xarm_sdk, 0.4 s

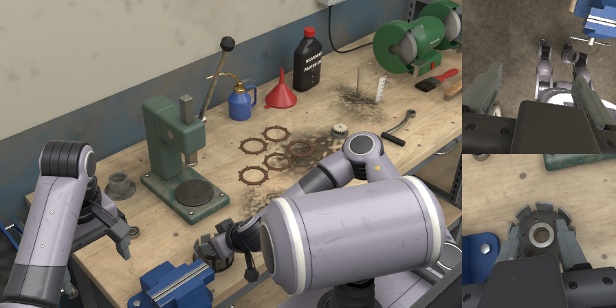R 533 -105 59, 72 0 -69, 0 -100 0, 45. L 376 251 375, 0 0 -100, 0 -100 0, 94. Camera -240 466 1049, 62 -51 -60, -65 -76 -3
right.set_servo_cartesian([533.3, -105.5, 58.6, 180.0, -46.0, -0.1])
right.set_gripper_position(406)
left.set_servo_cartesian([376.1, 251.3, 375.4, 179.8, 0.0, 0.0])
left.set_gripper_position(850)

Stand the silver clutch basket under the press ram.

right.set_servo_cartesian([546.8, -103.7, 39.4, 180.0, -46.1, -0.1])
left.set_servo_cartesian([375.9, 251.3, 375.5, 179.8, 0.0, 0.0])
